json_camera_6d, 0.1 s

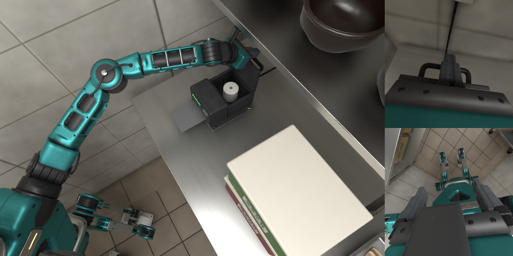R -233 285 420, 8 41 91, -25 89 -38, 94. L 214 -257 809, 77 -20 60, 51 77 -39, 0. Camera 860, -8 -41 -91
{"right": {"position": [-0.233, 0.285, 0.420], "rotation": [0.965, 0.199, -0.173, -0.252, 0.890, -0.380], "gripper": 0.094}, "left": {"position": [0.214, -0.257, 0.809], "rotation": [0.387, -0.605, -0.695, 0.506, 0.770, -0.389], "gripper": 0.000}}

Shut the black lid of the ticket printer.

{"right": {"position": [-0.233, 0.285, 0.419], "rotation": [0.965, 0.199, -0.174, -0.252, 0.890, -0.380], "gripper": 0.094}, "left": {"position": [0.203, -0.251, 0.804], "rotation": [0.419, -0.617, -0.666, 0.506, 0.768, -0.393], "gripper": 0.000}}
